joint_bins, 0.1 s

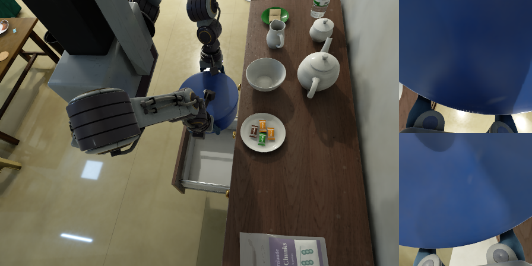R joints 147 18 35 138 21 -15 106, 270 -101 936, 0 22 -98, 100 0 0, 72. L joints 139 26 45 137 34 -15 104, 270 101 936, 0 -23 -97, -100 0 0, 72. Torso joints 455. Base. Camera 402 -421 1605, -19 41 -89, 98 15 -14

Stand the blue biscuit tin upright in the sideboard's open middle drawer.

128 128 128 128 128 128 128 255 128 128 128 128 128 128 128 255 128 125 129 128
